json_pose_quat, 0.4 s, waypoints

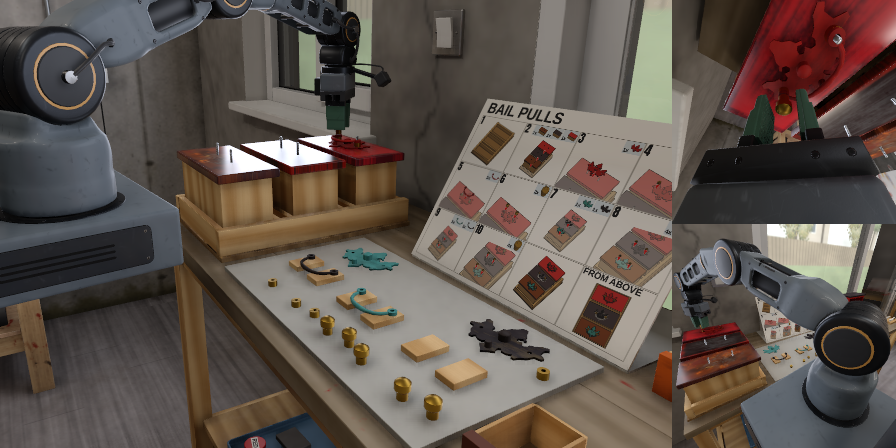R 656 189 191, 0 0 -100, -77 -63 0, 29. Base. Camera -81 -795 376, 56 76 -32, 80 -60 0
{"arm": {"position": [0.656, 0.189, 0.191], "rotation": [0.000, 0.903, -0.429, 0.001], "gripper": 0.029}, "base": [0.000, 0.000, 0.000]}

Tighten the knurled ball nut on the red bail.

{"arm": {"position": [0.655, 0.188, 0.192], "rotation": [0.000, 0.999, 0.035, 0.001], "gripper": 0.000}}
